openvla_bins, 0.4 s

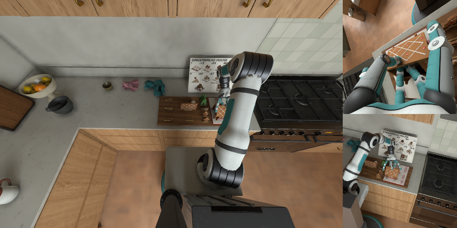R 413 -55 856, 26 89 38, 0 -40 92, 2, tips 0 -7 145, 89 -29 145, 6 9 148, -5 9 147, -89 -29 146. Camera 851, 0 -51 -86

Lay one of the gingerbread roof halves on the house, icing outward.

128 128 128 128 128 128 23 127 105 141 129 127 127 140 144 138 115 148 142 139 131 132
